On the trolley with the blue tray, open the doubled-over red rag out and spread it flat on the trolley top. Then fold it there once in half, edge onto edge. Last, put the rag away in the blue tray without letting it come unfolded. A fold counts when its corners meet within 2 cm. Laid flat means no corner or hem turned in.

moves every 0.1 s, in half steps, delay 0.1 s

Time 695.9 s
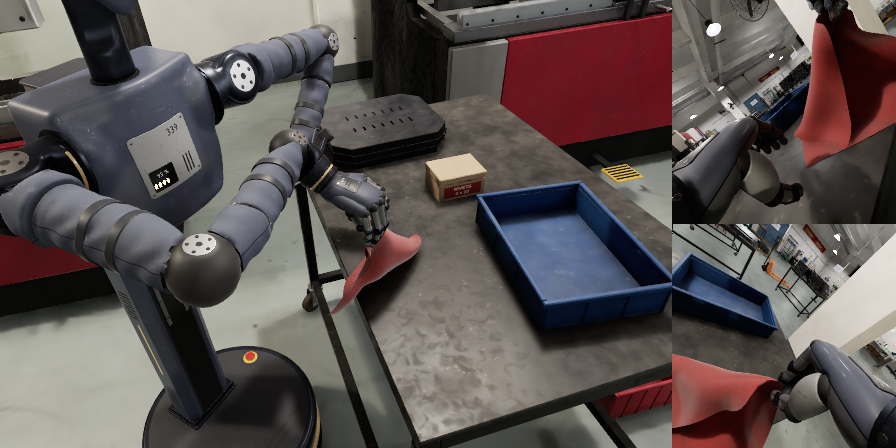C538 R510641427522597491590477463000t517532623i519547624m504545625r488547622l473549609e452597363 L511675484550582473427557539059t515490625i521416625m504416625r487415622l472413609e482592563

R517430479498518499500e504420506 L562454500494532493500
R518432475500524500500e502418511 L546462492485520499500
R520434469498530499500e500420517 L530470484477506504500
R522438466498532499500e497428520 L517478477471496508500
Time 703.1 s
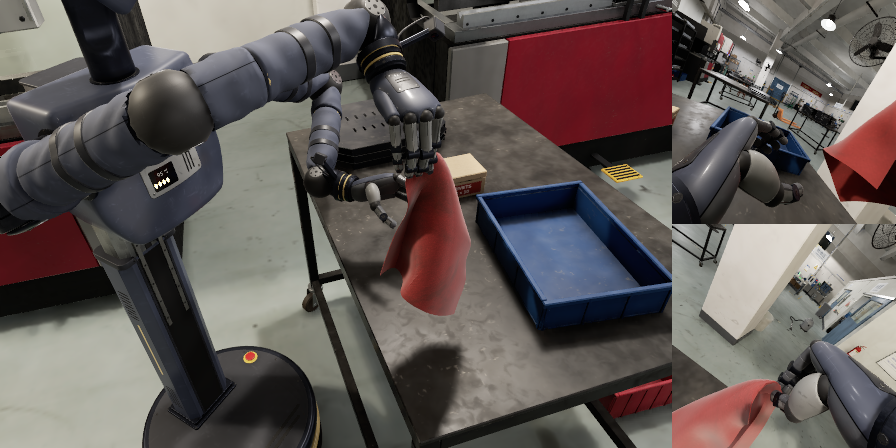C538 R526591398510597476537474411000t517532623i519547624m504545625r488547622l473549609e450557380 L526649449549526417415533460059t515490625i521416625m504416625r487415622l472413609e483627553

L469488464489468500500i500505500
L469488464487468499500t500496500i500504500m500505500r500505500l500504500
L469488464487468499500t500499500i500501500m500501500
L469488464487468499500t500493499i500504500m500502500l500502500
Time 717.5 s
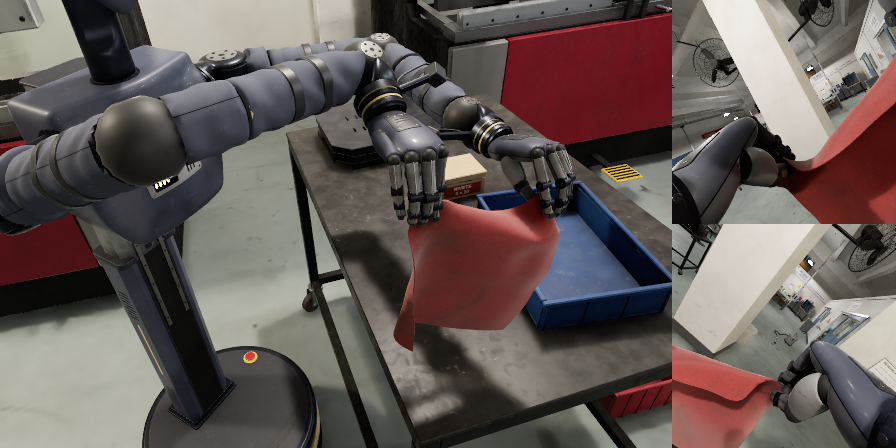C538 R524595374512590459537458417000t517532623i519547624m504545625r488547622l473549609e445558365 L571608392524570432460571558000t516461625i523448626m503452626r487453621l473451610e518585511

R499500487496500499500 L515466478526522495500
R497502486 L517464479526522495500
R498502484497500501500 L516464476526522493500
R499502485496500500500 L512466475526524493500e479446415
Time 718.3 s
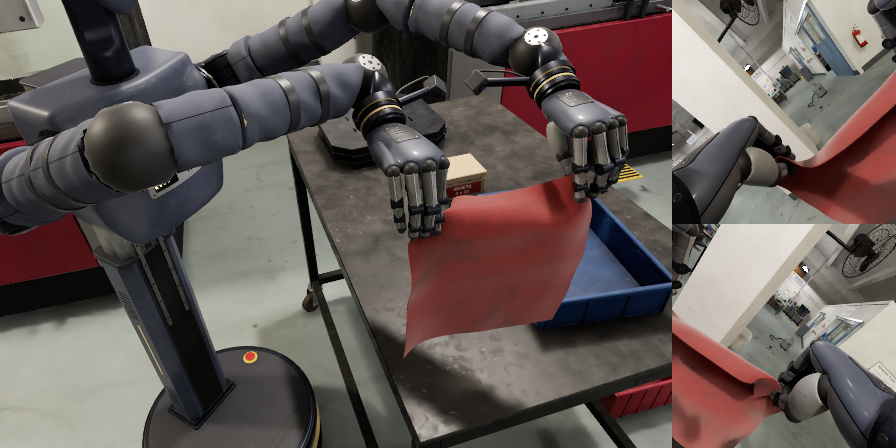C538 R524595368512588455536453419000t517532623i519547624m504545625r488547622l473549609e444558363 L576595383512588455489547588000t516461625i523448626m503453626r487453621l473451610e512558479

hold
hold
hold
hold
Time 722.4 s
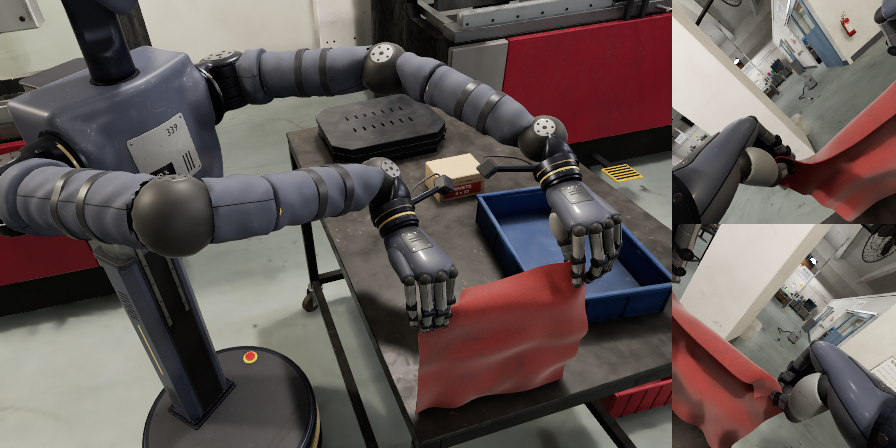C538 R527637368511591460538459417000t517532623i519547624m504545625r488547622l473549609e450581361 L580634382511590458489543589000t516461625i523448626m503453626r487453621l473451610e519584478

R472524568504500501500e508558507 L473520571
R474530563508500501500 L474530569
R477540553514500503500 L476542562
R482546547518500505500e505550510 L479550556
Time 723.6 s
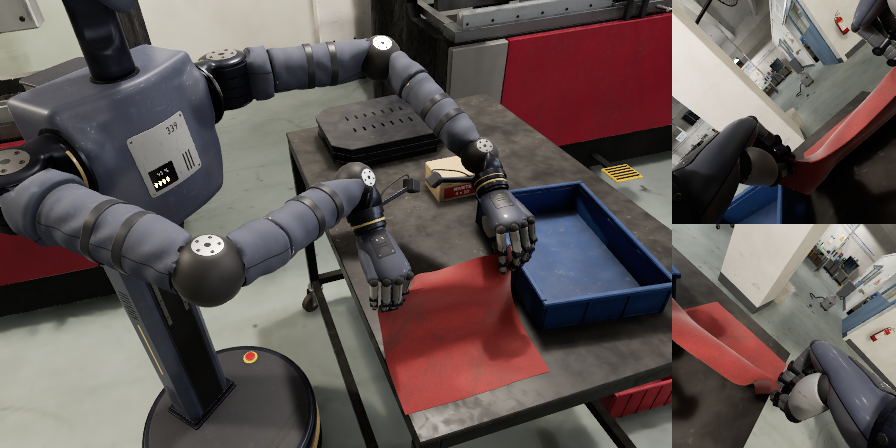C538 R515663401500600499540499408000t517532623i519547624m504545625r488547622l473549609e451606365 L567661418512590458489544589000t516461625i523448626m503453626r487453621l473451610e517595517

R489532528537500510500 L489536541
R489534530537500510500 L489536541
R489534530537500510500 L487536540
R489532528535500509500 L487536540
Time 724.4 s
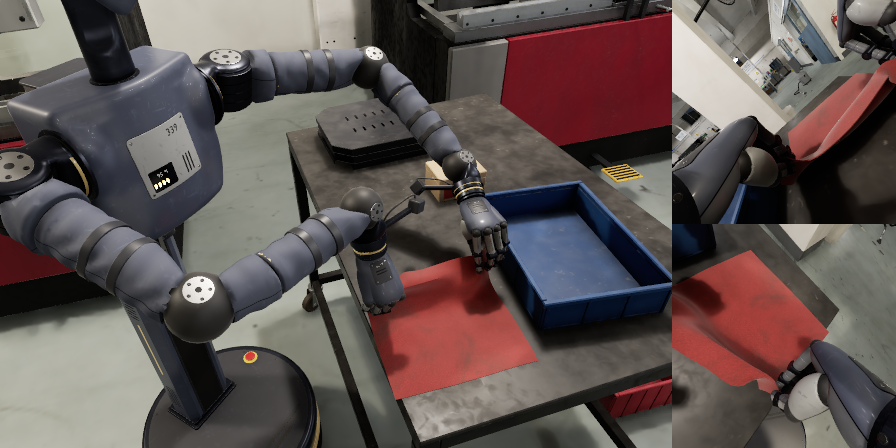C538 R510677417488589543537545419000t518532623i519547624m504545625r488547622l473549609e446619362 L562677436512590458489544589000t516461625i523448626m503453626r487453621l473451610e511604529

R490518526510500502500 L492526531
R492516521507500503500 L493522525
R495510513 L496512516
hold
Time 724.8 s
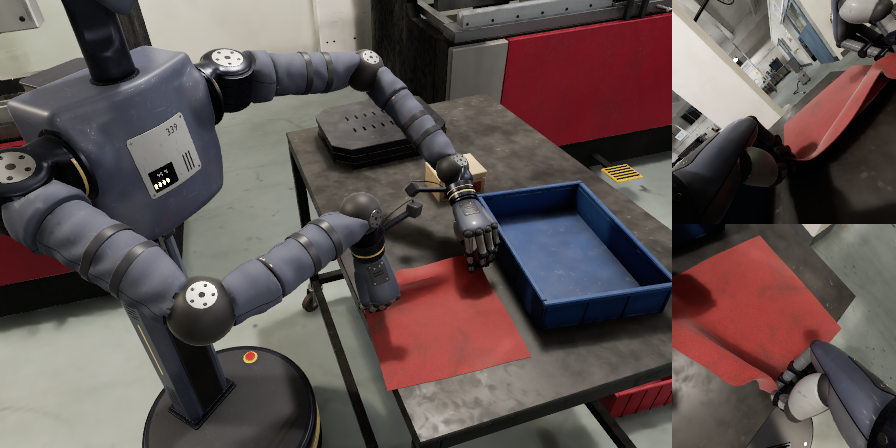C538 R509680422486586548536550421000t518532623i519547624m504545625r488547622l473549609e446622364 L560681441512590458489544589000t516461625i523448626m503453626r487453621l473451610e509606532

hold
hold
R504506500491498495500 L504504501
R510514502482496491500 L504508506
R512516502478494491500 L506510507
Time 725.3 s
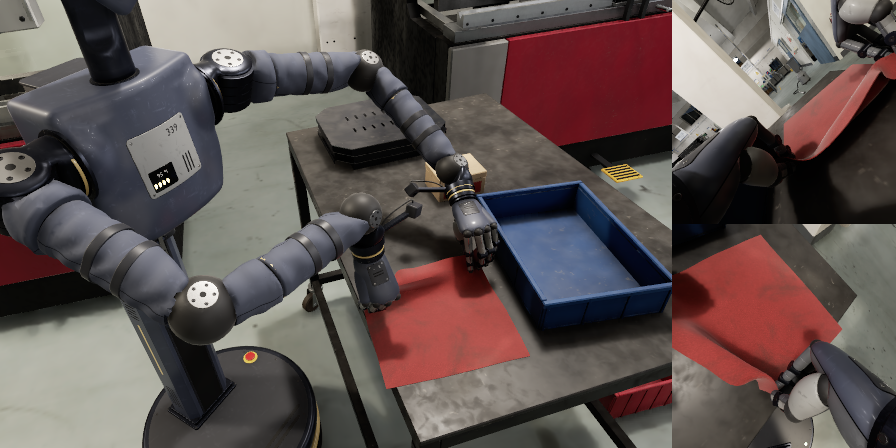C538 R509681422488589545538546420000t518532623i519547624m504545625r488547622l473549609e447622366 L560682441512590458489544589000t516461625i523448626m503453626r487453621l473451610e509607532

R509514504474494490500 L506508507
R507510505472496489500 L503506503
R506508507470496489500e515496538 L501506503
R504506506468494490500e512506541 L501506503
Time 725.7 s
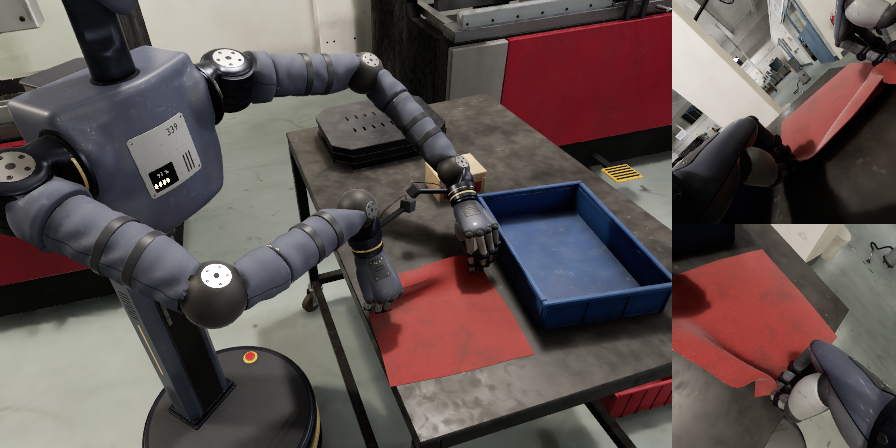C538 R512684422493596526544527414000t518532623i519547624m504545625r488547622l473549609e450620373 L561683443512590457489544589000t516461625i523448626m503453626r487453621l473451610e509608532

R503506508468494490500e509514544 L501504503
R503508508468496490500 L501504503
R503508508470496489500e505514543 L501504503
R503504503479496492500
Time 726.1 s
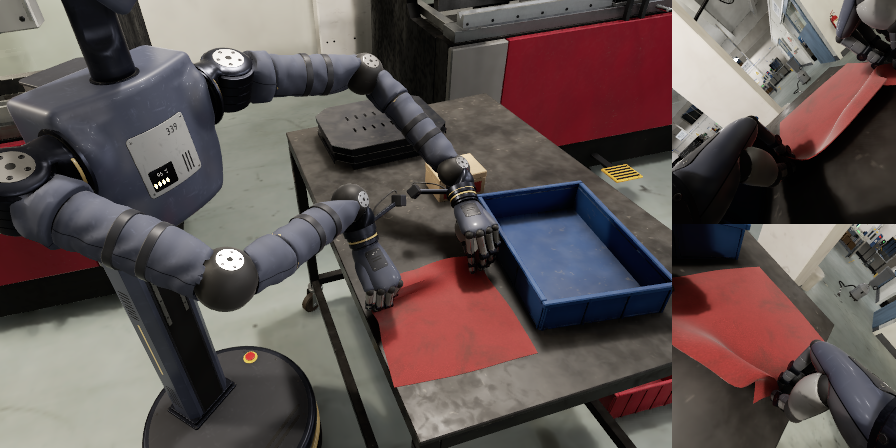C538 R513686423500600503548502413000t518532623i519547624m504545625r488547622l473549609e452623382 L562684443512590457489544589000t516461625i523448626m503453626r487453621l473451610e509608531

hold
hold
hold
L500502500
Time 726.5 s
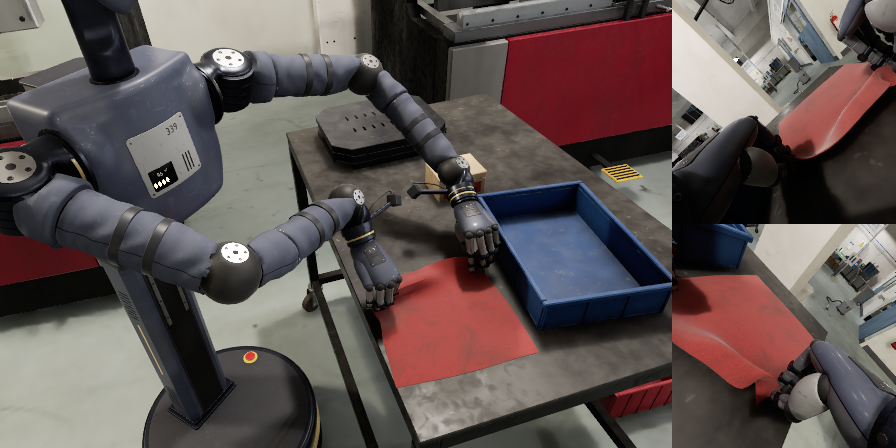C538 R513686423502600496550496413000t518532623i519547624m504545625r488547622l473549609e452623383 L562684444512590457489544589000t516461625i523448626m503453626r487453621l473451610e509608531

hold
R500502500
R500504500
R500506500
R500506500
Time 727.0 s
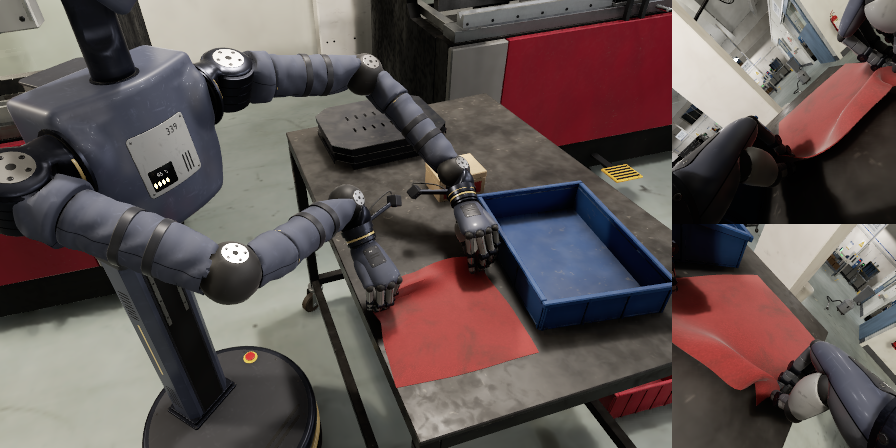C538 R513687423502600497550496413000t517532623i519547624m504545625r488547622l473549609e452623383 L562684444512590457489544589000t516461625i523448626m503453626r487453621l473451610e509608531

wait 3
Rt499507499i501497499m500505501r499506501l497506502
R497504503t498489502i503521504m499526504r498526503l495519503
R496504505t497472502i502541503m500542503r499541501l498539500
R496504505t498467501i501542500m500543500r501538498l501536497
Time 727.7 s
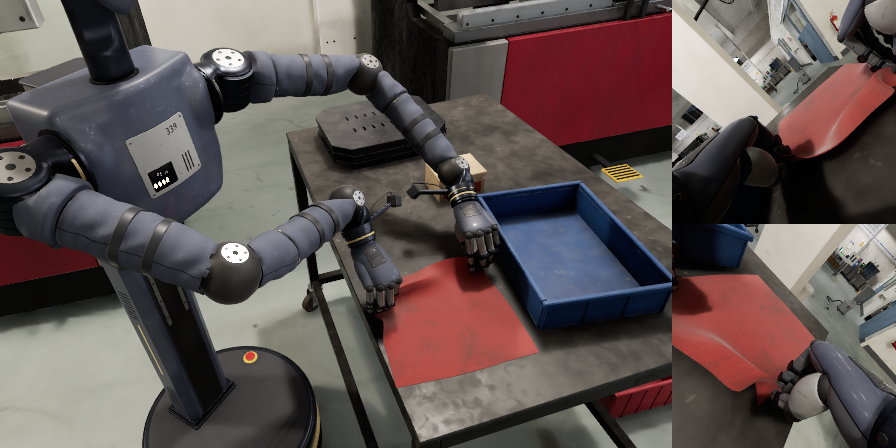C538 R513687423502600497550496413012t516528624i521555627m503557626r486563625l469561612e452623384 L561685444512590457489544589000t516461625i523448626m503453626r487453621l473451610e509609531

R497506503i500534496m501533496
R499506504t500487499i500517496m501523495r501510498l502512496
R497506507t501492499i500505499m501507499l502506498
R495504507t501494499i500499501m500498501
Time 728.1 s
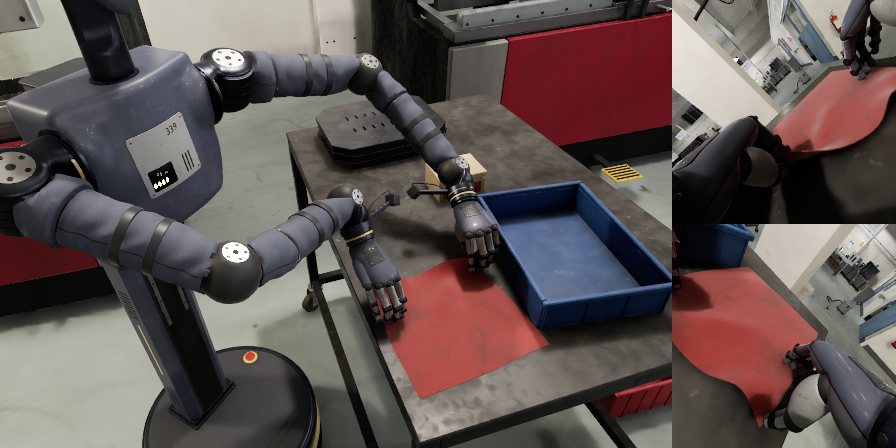C538 R512687424502600497550496413083t514500625i521597624m504599623r487594622l471594608e452624384 L562685443512590457489544589000t516461625i523448626m503453626r487453621l473451610e509609531

R495504507
R495504507
R497504507
R498504506
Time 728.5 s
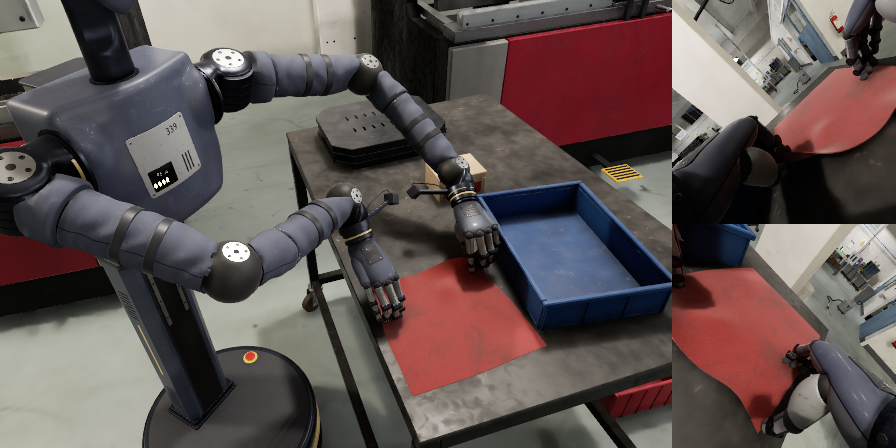C538 R511687425502600497550496413083t515496624i521594626m504595625r487595622l472596607e452624385 L562685444512590457489544589000t516461625i523448626m503453626r487453621l473451610e509609531

R496504505t501500500
R495504507t501501500m500499500
R495504507
R495506507t500501500
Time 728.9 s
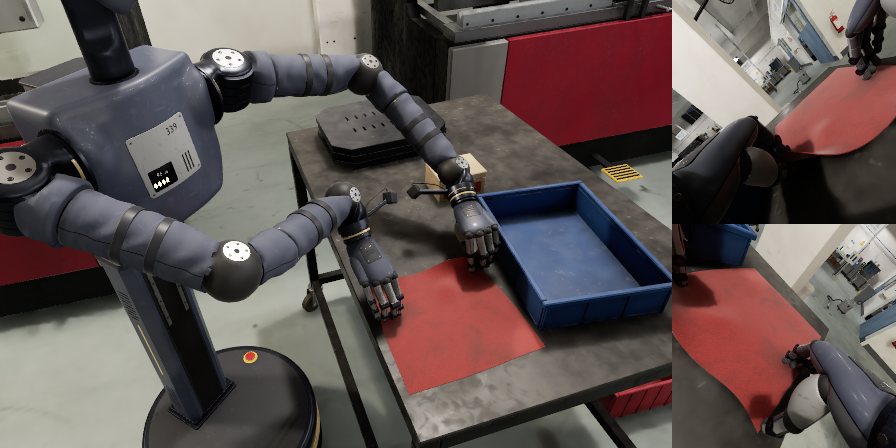C538 R511687427502600497550497413082t515497624i521594626m504595625r487595622l472596607e452624385 L562684444512590457489544589000t516461625i523448626m503453626r487453621l473451610e509608531

R497506507t500501500
R496504505
R496504505
R496506505
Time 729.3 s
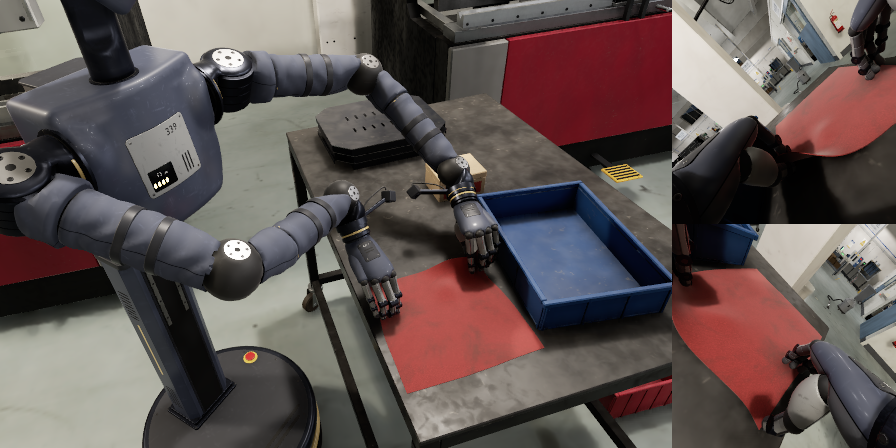C538 R510687428502600497550497413080t515499624i521594626m504594625r487595622l472596607e452624386 L562685444512590457489544589000t516461625i523448626m503453626r487453621l473451610e509609531

R495506507
R495506507
R495504507t500499501
R495504507
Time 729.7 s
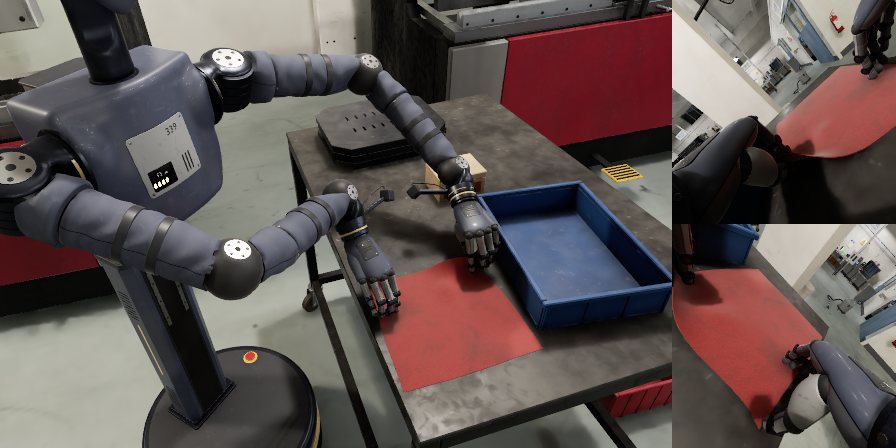C538 R510687429502600497549497413079t515500624i521594626m504594625r487595622l472596607e452624386 L561684444512590457489544589000t516461625i523448626m503453626r487453621l473451610e509609531

R495506507
R495506507
hold
Rt500498500
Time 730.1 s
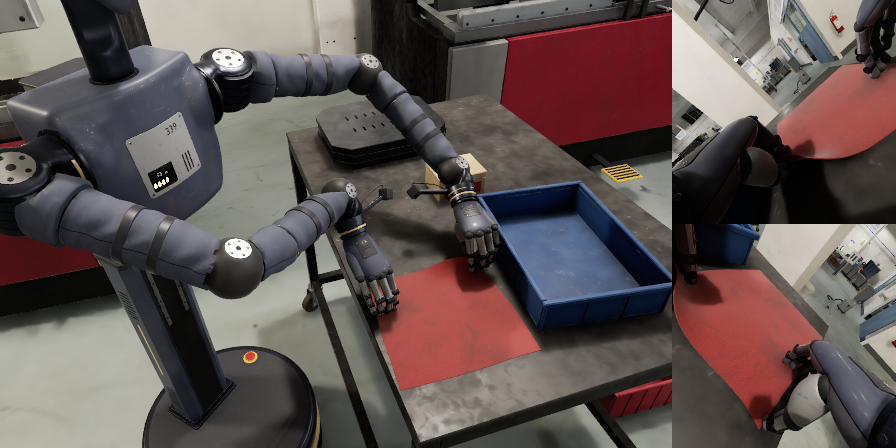C538 R509687430502600497549497413079t515500625i521594626m504594625r487595622l472596607e452624387 L561684444512590457489544589000t516461625i523448626m503453626r487453621l473451610e509609531

hold
R499504502t500498499
hold
hold
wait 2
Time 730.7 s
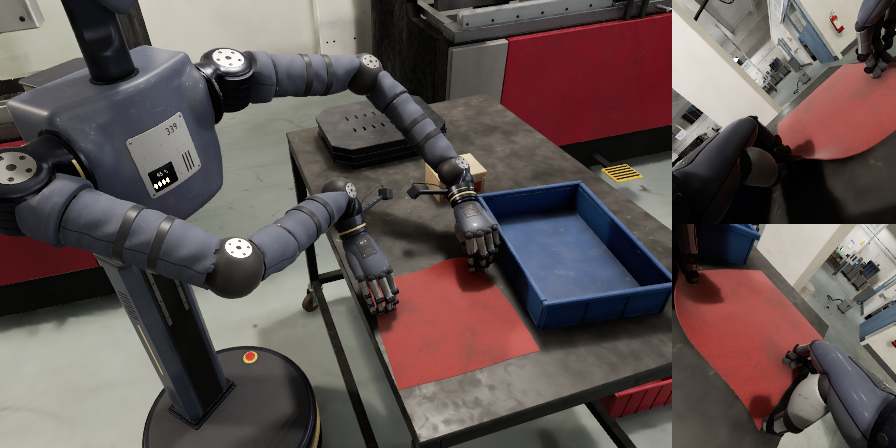C538 R509687430502600497550496413080t515499624i521594626m504594625r487595622l472596607e452624387 L562685444512590457489544589000t516461625i523448626m503453626r487453621l473451610e509609531

L499500502t501478491i497514495m502505497r500499500l499500500
L498498506t500490495i498503498m501496499r499491501l498492501
L499498508t499509499i499487500m500485500r499483502l498483501
L499498508t499519499i500481500m500477500r500474501l499474500
L499498508t499523500i500478499m500482500r500481500l501481499
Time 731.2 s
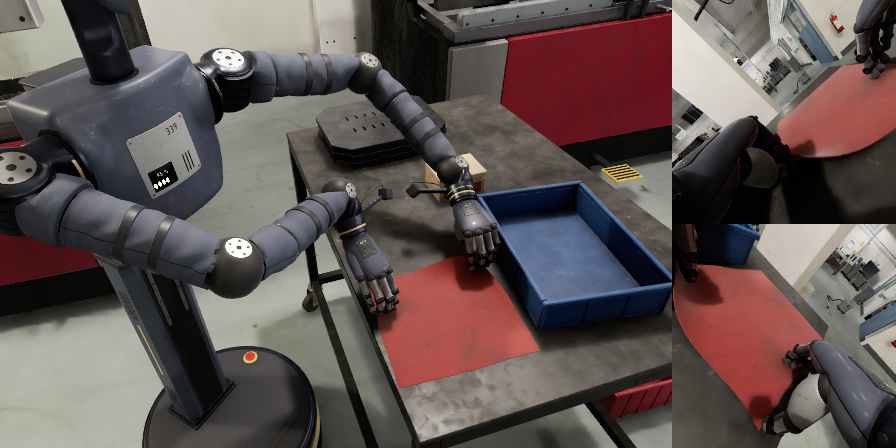C538 R509687430502600497550496413081t515499624i521594626m504594625r487595622l472596607e452624387 L561684445512590458489544589005t515463624i521442626m503444625r486441623l471439611e509608533

L497496507t500514500i500487499m501486499r501490498
Rt501500501 L497496507t500505500i500495499m500494500r501496499l502496499
L497498507
L497498507r500499500
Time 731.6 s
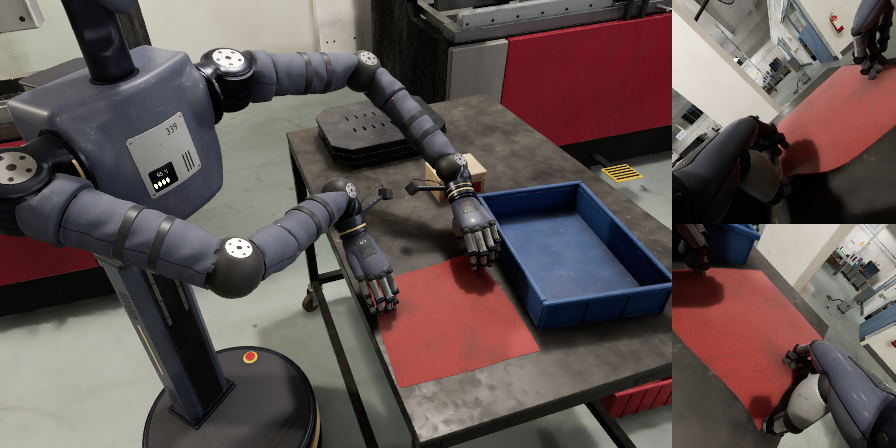C538 R509687430502600497550496413080t515499624i521594626m504594625r487595622l472596607e452624387 L561684447512590458489544589040t515481624i521425625m504426625r487426622l472424609e508607534

L499498508
L499496508
L499496508
L497498507
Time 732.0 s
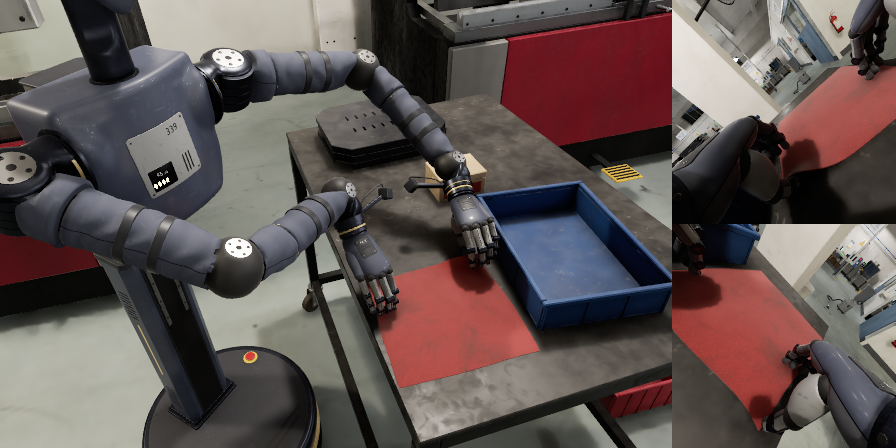C538 R509687430502600497550497413080t515499625i521594626m504594625r487595622l472596607e452624387 L560683448512590458489544589040t515481624i521425625m504426625r487425622l473423609e507607536

Rt501500499 L496498509
L494496521
L492492531
L490482537
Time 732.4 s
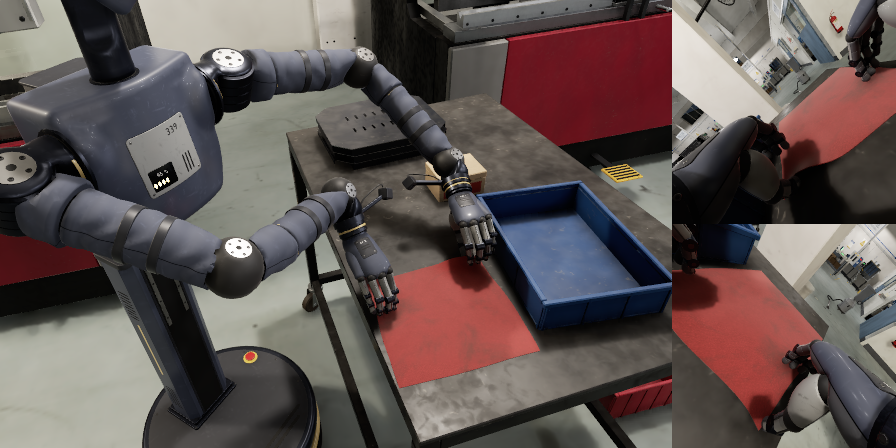C538 R509687430502600497550497413081t515499624i521594626m504594625r487595622l472596607e452624387 L559682452512590458489543589040t515481624i521425625m504426625r487425622l473423609e505605539

L491470535
L492458527
L495454519
Rt501500501 L496468509
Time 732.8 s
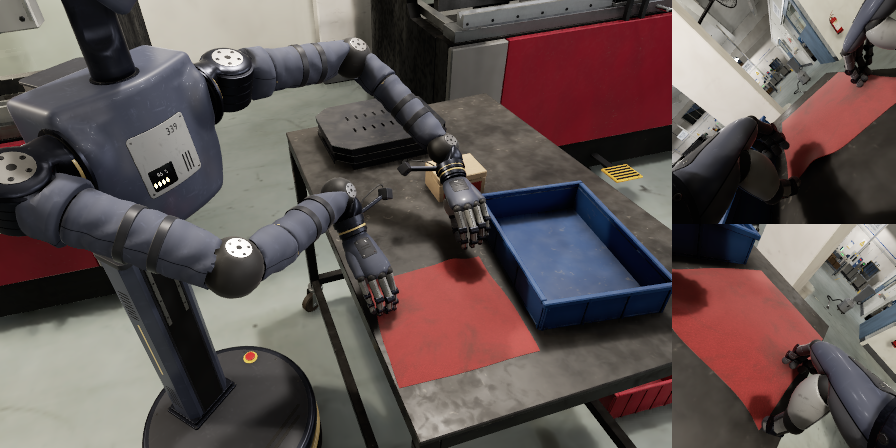C538 R509687430502600497550496413080t515499624i521594626m504594625r487595622l472596607e452624387 L557675459512590458489544589040t515481624i521425625m504426625r487425622l473423609e501600546

hold
L500500500
hold
hold
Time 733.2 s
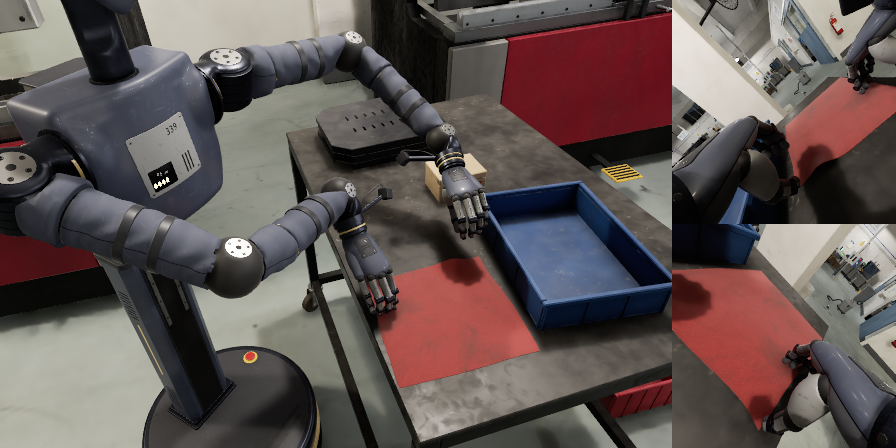C538 R509687430502600497550497413080t515499625i521594626m504594625r487595622l472596607e452624387 L557672459512590458489544589040t515481624i521425625m504426625r487425622l473423609e501600546

Rt501501500
R497494501t500501500m500499500r500495500l500496502 L501502496502500501500t500508500i500492500m500491500r500491500l500492500
R497474501t500507500i500497500m500497500l500495502 L502502490506500502500t500517500i500483500m500483500r500484500l500484499
R504454495500498500500t500502500i500499500m500499500l500497501 L503502486510500502500t500516500i500484500m500483500r500484500l500485498
R509442486500496500500t500508500i500496500m500497500r500497500l500497501 L501502485512500502500l500492498
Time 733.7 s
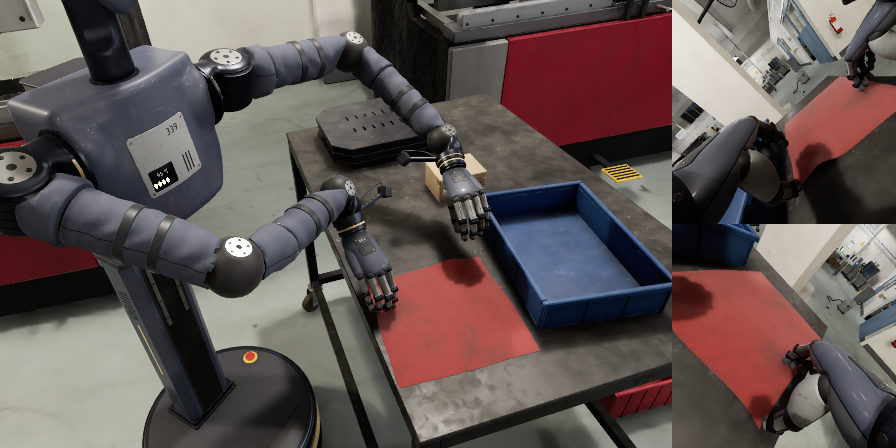C538 R509683430502600497550496413075t515503625i521593626m504593625r487590622l472592608e453622386 L558673458511591460489541591063t515492624i521414625m504414626r487414622l472410609e502599545

R513448482500486500500t500498500i500499500m500500501r500503500l500503499 L499502485511500504500t500504500l500498499
R515466478499474502500l500502499 L501502485509498504500
R518480475501466503500i500501500m500501500l500503499 L502502484510498502500
R520486471502464501500e490484447 L501502485510500502500
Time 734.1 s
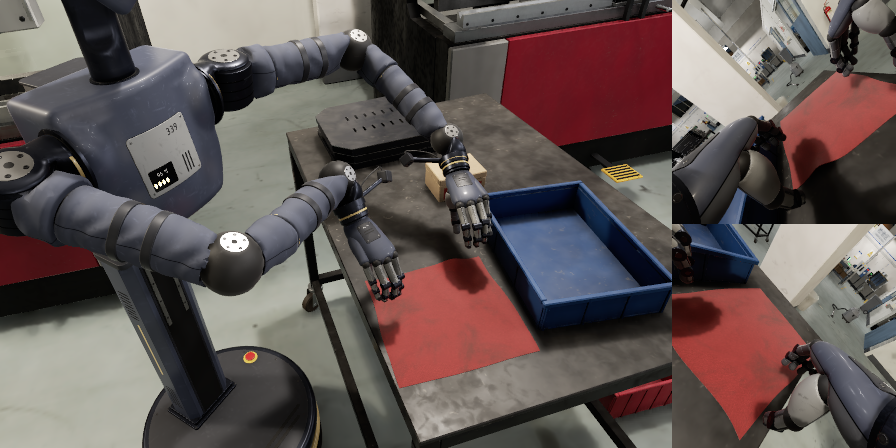C538 R512674426502600497561497421074t515503625i521591626m504592626r487592622l472593608e454615378 L558673456509594468487533593076t515499624i521408625m503407626r487408622l473409608e505597542

R520488469502462501500e486494447 L503502486509500504500
R523490468502462501500e481504450 L501504485511500504500
R525492469502464501500e479504454 L501502485512500502500
R526492471502464501500e483496459 L501502485510498502500
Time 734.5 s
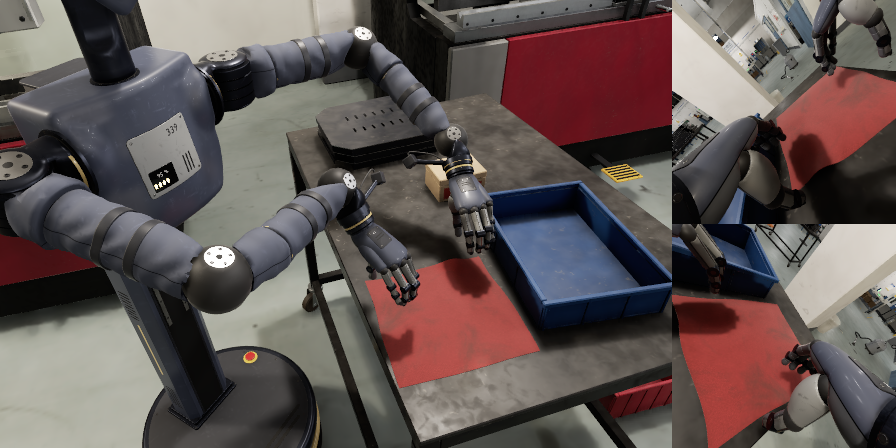C538 R517671420501600499581498441075t515502625i521592626m504592625r487593622l472595607e450615367 L558674453507597475487526596076t515499624i521408625m503407626r487408622l473409608e508594537

R530494473502464501500 L503502486509498504500
R533496474502464501500 L503504486511500504500
R537498476502462501500 L503504486512500502500
R540498479500462500500 L501502485510498502500
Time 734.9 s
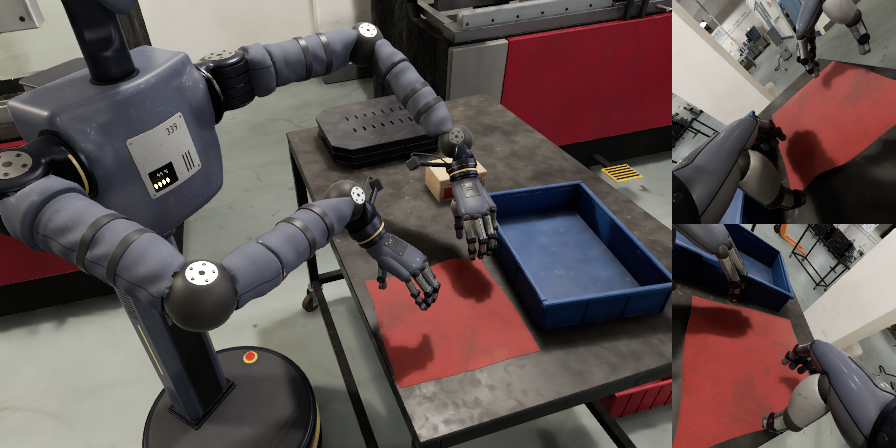C538 R524670414500600500594500466075t515502625i521592626m504592625r487593622l472595607e448612360 L559675450504598483486518597076t515499624i521408625m503407626r487408622l473409608e511590532

R543502482500464500500 L501502485510498502500
R546504486500464500500 L501502485509500504500e511494476
R550504487501464498500 L503502486509500504500e512496475
R550504487501464498500 L503504486511500504500e510490474
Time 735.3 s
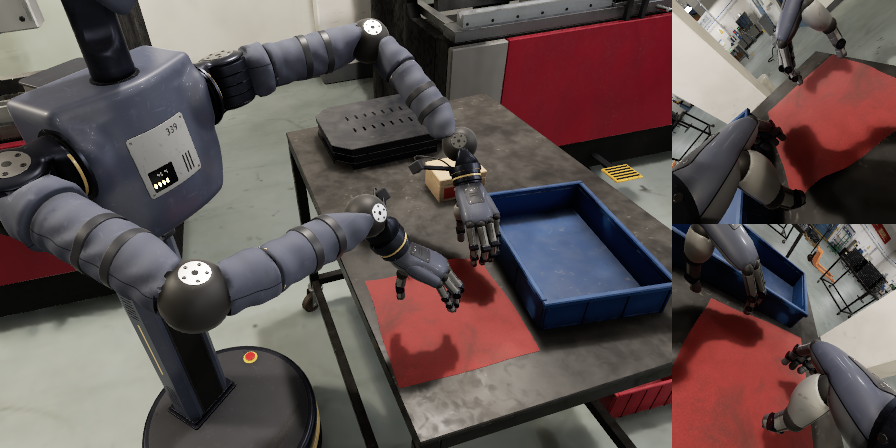C538 R533671410500600500600500493075t515502625i521592626m504592625r487593622l472595607e448610360 L559676447502599490485510598076t515499624i521408625m503407626r487408622l473409608e514588526

R548504486500462500500 L503504486512500502500e510492474
R548506486500462500500 L501504485510500502500e509496476
R538504491501472498500 L500502489508498501500e507496481
R517502496 Le505494487
